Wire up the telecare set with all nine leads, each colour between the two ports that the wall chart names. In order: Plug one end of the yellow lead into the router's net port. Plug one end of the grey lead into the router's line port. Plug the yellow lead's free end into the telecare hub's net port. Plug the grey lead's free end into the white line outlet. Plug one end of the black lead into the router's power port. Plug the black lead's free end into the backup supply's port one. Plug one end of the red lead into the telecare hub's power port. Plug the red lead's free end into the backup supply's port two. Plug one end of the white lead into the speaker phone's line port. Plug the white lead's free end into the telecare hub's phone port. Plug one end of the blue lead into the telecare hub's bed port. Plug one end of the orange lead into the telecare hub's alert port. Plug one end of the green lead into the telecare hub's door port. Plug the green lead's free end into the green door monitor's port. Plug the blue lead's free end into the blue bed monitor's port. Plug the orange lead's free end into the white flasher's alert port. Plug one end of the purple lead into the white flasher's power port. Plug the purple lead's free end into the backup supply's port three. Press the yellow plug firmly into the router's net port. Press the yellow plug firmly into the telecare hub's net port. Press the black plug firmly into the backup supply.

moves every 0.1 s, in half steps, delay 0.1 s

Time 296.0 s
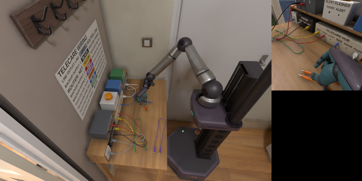C547 R495754442516586452405500468004t515533624i515561625m506544575r490540566l478539559e570644483

R509532476t500505500i500496500
R508528480t500504500i500496500
R508522483t500505500i500496500
R505514489t500505500i500495500
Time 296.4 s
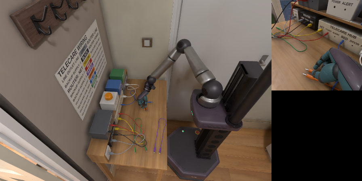C547 R496759439516586452405500468000t515539624i516556625m506544575r490540566l478539559e570649484

Rt500501500
Rt500504499i500497499
Rt500507497i501494497m500500498r500500499l501500499
Rm500500497r500500497l501501498
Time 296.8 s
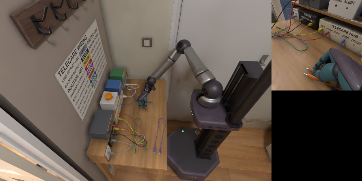C547 R496760438516586452405500469000t515541625i516554626m506544574r490540566l478539559e569650484

Rm500500497
Rm500500497l500500498
hold
R500502497500502500500r500501499l500500499
R494502497500506500500
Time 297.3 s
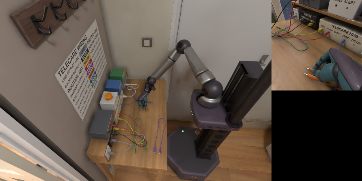C547 R496760438516586452405500468000t515542624i517553625m506544570r490540563l479539557e569650484

R486502495500514500500
R476504493500522500500m500500499r500500499l500500499
R469504492500526500500
R463504492500530500500t500506498i501494498
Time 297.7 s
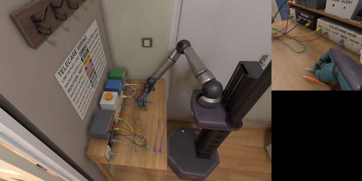C547 R494760437513586451403500474000t516543624i517552625m506544570r490541562l479540556e569650485

R464504491500528500500t499508497m500500499r500501499
R472502492500524500500t499510497i501492497l500501499
R483502495500518500500t499511496i502491496m500500498r499501498
R490502496t499512496i502490496l500501498
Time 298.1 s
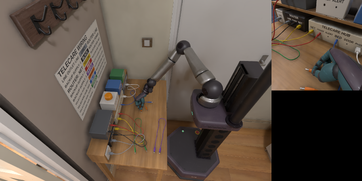C547 R488760436506586450401501490000t517542624i517552625m506544569r490541561l478540555e569652485

Rt499513495i502489495m500500498r500500498
Rt500514495i502488495m500500498
Rt500515494i502487494l501500499
Rt500516494i502486494m500501498r500501499
